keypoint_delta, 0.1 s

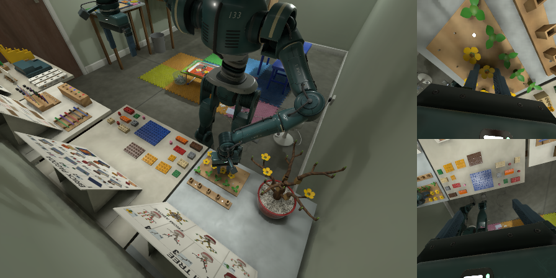R -332 324 741, 0 100 0, -83 0 56, 110. L 73 752 455, 0 100 0, -100 0 -9, 31. Base. Camera 779, 0 76 65, 100 -1 0

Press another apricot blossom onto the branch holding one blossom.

L500490500505500500495500500 B500500500
